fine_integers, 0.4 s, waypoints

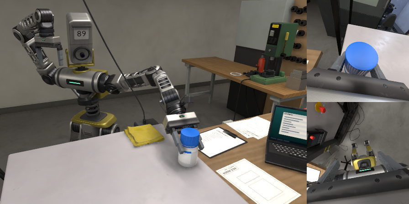R 279 7 229, 0 0 -100, 0 -100 0, 110. L 519 749 67, 68 54 -50, 62 -78 0, 59. Camera 1148 833 473, -88 -30 -37, -33 94 2
27947,658,22879,-31409,3,5,11000,51920,74897,6725,-23306,-8117,-13448,5943

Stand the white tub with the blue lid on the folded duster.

27927,636,22881,-31407,3,1,11000,51599,74236,8876,-23300,-8114,-13448,4785
